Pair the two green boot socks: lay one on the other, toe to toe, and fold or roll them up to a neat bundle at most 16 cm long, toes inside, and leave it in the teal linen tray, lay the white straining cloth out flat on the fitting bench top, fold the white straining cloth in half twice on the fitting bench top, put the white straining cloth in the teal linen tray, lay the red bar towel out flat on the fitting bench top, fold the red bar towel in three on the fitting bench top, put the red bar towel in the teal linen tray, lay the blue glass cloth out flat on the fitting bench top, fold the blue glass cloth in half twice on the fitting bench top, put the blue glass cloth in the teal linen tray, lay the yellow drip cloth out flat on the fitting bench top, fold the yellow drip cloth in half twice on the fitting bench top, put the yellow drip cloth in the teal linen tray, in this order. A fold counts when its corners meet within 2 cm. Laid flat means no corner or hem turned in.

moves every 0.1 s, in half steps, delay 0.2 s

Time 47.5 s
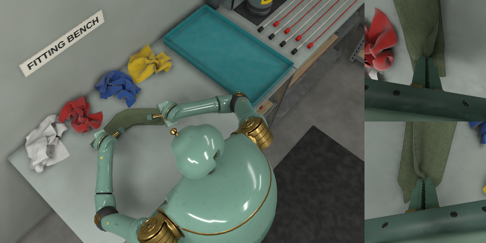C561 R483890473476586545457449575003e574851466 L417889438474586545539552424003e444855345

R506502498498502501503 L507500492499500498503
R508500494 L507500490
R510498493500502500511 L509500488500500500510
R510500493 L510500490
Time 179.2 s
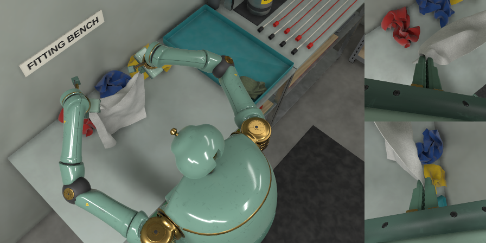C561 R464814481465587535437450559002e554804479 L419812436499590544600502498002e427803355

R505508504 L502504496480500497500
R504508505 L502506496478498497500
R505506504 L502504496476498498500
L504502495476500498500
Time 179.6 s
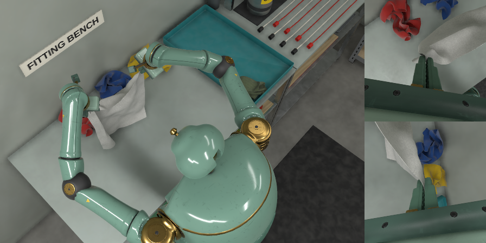C561 R465815482464587535437450559002e555804479 L419812435500594534600500498002e429797357

R506506505 L504502495478500497500
L502502493478500497500
R504506505 L504504492476500498500
R505506504 L504504489476498498500
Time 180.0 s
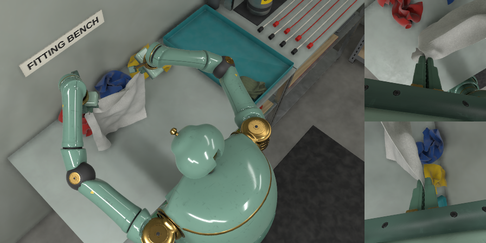C561 R465816482464587535437450559002e555805479 L418814434503599516600497499002e434790363

R505508504 L504500489479498498500
R505506504500498503500 L503496490483500498500
R505504504 L502482499490502503500
R505504504 L504488492489496508500e595456553
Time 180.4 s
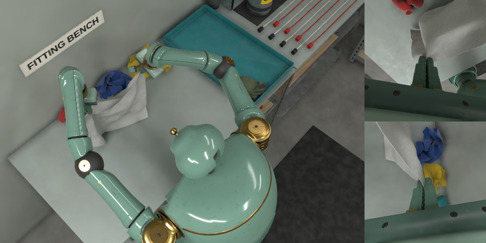C561 R465817483465587535437450559002e555805479 L417814433505600499600495500002e442784370

Re436490478 L518520477487500500500e557480532
R508502501 L522528476
Re438494481 Le449512476
hold
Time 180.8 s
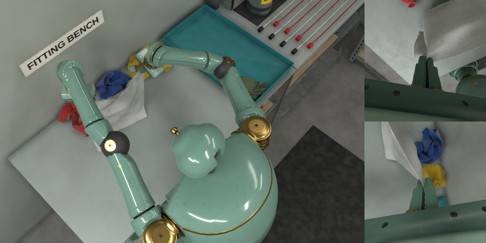C561 R465817483463586535437449559002e556806479 L417813432505599490600495501002e463776382

Re437488480 Le441508472
hold
hold
hold
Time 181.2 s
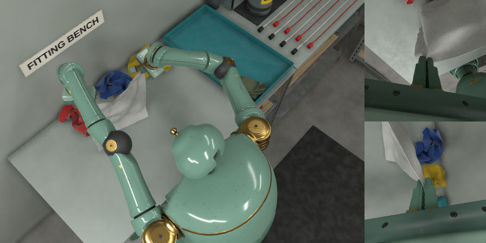C561 R465817483464586535437449558002e556806479 L416815432506599489600494500002e464776383

Re436490478 Le446512475
hold
hold
L512504489
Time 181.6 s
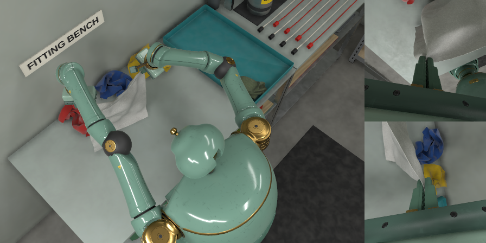C561 R465817483464586535437449558002e556806479 L416815432506599489600494500002e463776383

hold
hold
hold
hold
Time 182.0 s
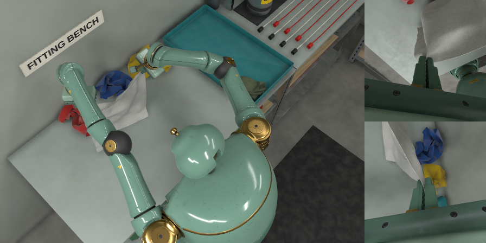C561 R465817483464586535437449559002e556806479 L416815432506599489600494500002e464776383

hold
hold
hold
hold
